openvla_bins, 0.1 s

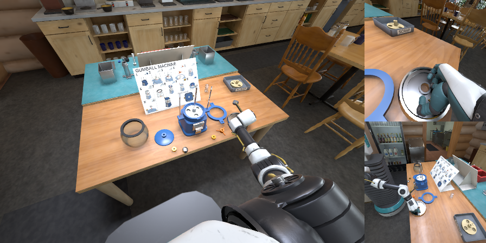R 369 -6 923, -22 35 91, 85 -40 35, 30, tips 16 16 107, 16 78 108, 7 44 74, -10 40 66, -21 39 59. Base. Head -25 48. Camera 711, 2 -64 -77

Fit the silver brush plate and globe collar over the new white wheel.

128 128 128 128 128 128 80 128 128 128 128 128 128 128 128 128 128 128 128 128 128 128 128 128 128 128 128
